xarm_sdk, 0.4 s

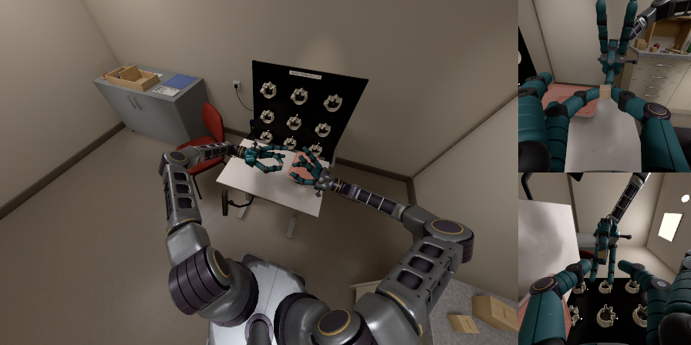R 738 64 947, 7 100 0, 0 0 100, 60, tips 0 -46 232, 37 165 206, 0 43 234, -37 165 206. L 747 174 941, 5 -99 -11, -100 -6 6, 20, tips 0 27 231, 37 -124 232, 0 -22 232, -37 -124 232. Camera 47 29 1804, 55 22 -80, 37 -93 0
right.set_servo_cartesian([738.0, 64.4, 946.8, 89.9, -0.1, 175.9])
right.set_gripper_position(252)
right.move_thumb(0.0, -45.6, 231.8)
right.move_index(36.8, 164.5, 206.4)
right.move_middle(0.0, 42.6, 234.3)
right.move_ring(-36.8, 164.5, 206.5)
left.set_servo_cartesian([747.4, 174.5, 941.2, 151.7, -83.1, -58.7])
left.set_gripper_position(86)
left.move_thumb(0.0, 26.8, 230.7)
left.move_index(36.8, -124.3, 231.8)
left.move_middle(0.0, -21.8, 232.4)
left.move_ring(-36.8, -124.4, 231.8)

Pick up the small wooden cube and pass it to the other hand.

right.set_servo_cartesian([737.1, 70.1, 946.6, 89.8, -0.1, 175.9])
right.set_gripper_position(254)
right.move_thumb(0.0, -45.3, 231.8)
right.move_index(36.9, 164.4, 206.1)
right.move_middle(0.0, 42.5, 234.1)
right.move_ring(-36.9, 164.4, 206.1)
left.set_servo_cartesian([738.1, 152.9, 944.2, 20.0, -89.7, 69.6])
left.set_gripper_position(24)
left.move_thumb(0.0, 21.8, 229.3)
left.move_index(36.9, -124.9, 231.8)
left.move_middle(0.0, -13.4, 229.8)
left.move_ring(-36.9, -124.9, 231.8)
